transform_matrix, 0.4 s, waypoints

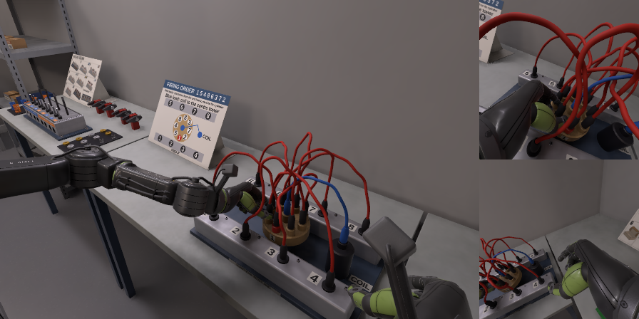R 425 -457 281, 48 59 -65, 78 -63 1, 32, tips 15 14 124, 15 79 125, 7 43 74, -10 40 66, -22 40 59. L 609 -161 125, 43 -66 -62, -83 -55 0, 10, tips 15 -29 125, 15 -64 125, 6 -43 73, -10 -41 63, -21 -39 58. Base. Camera 141 -473 602, 65 57 -50, 65 -76 -2
right matrix: 0.403 0.778 0.483 0.425 0.510 -0.629 0.587 -0.457 0.760 0.009 -0.649 0.281; gripper: 0.032; thumb: 0.015 0.014 0.124; index: 0.015 0.079 0.125; middle: 0.007 0.043 0.074; ring: -0.010 0.040 0.066; little: -0.022 0.040 0.059
left matrix: 0.343 -0.833 0.434 0.609 -0.512 -0.553 -0.657 -0.161 0.788 0.003 -0.616 0.125; gripper: 0.010; thumb: 0.015 -0.029 0.125; index: 0.015 -0.064 0.125; middle: 0.006 -0.043 0.073; ring: -0.010 -0.041 0.063; little: -0.021 -0.039 0.058
base: 0.000 0.000 0.000

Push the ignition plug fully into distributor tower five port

right matrix: 0.402 0.778 0.483 0.425 0.510 -0.629 0.587 -0.456 0.760 0.010 -0.649 0.281; gripper: 0.033; index: 0.015 0.080 0.125
left matrix: 0.347 -0.828 0.440 0.601 -0.509 -0.561 -0.653 -0.148 0.788 0.003 -0.616 0.134; gripper: 0.015; thumb: 0.015 -0.026 0.125; index: 0.015 -0.065 0.126; middle: 0.007 -0.044 0.074; ring: -0.010 -0.041 0.066; little: -0.021 -0.039 0.059
